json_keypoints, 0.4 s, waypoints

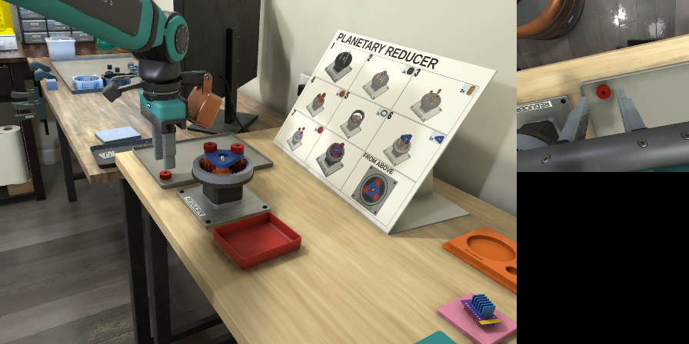R 416 379 50, 0 0 -100, -14 99 0, 38. Camera 255 -378 394, 39 81 -43, 91 -41 5
{"arm": {"points": [415.4, 379.4, 169.7, 419.6, 350.2, 49.8, 411.4, 408.0, 49.7]}}

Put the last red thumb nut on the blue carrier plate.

{"arm": {"points": [416.4, 380.0, 139.3, 420.6, 350.9, 19.4, 412.5, 408.7, 19.3]}}
